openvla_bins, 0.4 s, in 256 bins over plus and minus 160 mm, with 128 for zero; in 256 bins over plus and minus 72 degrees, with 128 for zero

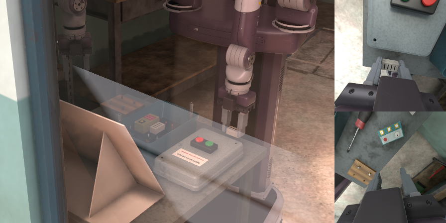R -271 -110 1664, -2 88 47, -98 8 -19, 47. L 188 50 1581, -3 89 46, -78 -30 54, 39. Base. Camera 827, 2 -89 -46

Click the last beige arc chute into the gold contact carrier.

128 128 128 128 128 128 129 58 94 115 127 178 154 1 128 128 128
